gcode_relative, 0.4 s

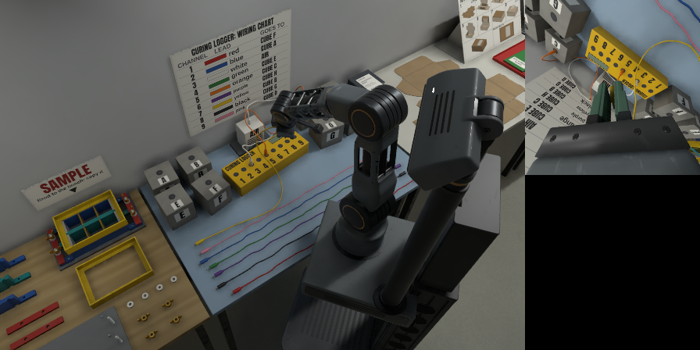R 360 -237 279, 9 -40 -91, -14 90 -41, 10. Base. Camera 79 667 1242, 24 -57 -78, -94 -34 -4

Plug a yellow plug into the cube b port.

G91 G1 X38.2 Y61.1 Z20.9 A8.8 B-11.5 C-4.8 S0.0
